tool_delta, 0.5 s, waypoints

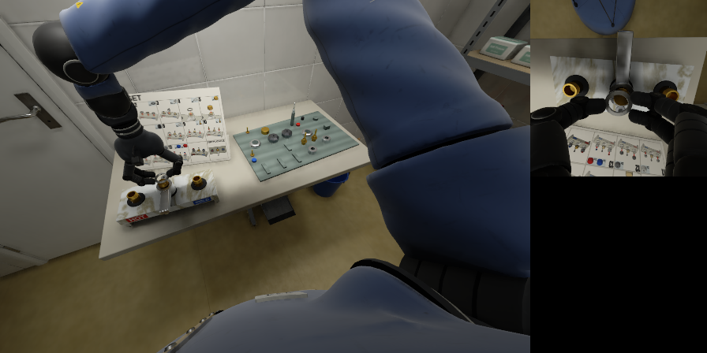R -336 456 378, 0 100 -1, -95 0 -33, 34, tips 0 -30 159, 15 26 160, -15 26 160. Base. Camera 592, 0 77 64, 100 0 0

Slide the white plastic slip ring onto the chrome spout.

R501504500499500500485t500504498i500496499m500496498 B500500500
